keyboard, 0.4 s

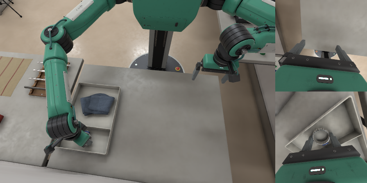R -261 694 133, 0 100 0, -83 0 55, 58. L 279 542 344, -1 100 0, -99 -1 15, 110. Base. Camera 1514, -3 88 47, 100 3 0

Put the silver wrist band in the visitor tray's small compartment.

R> r1 z18
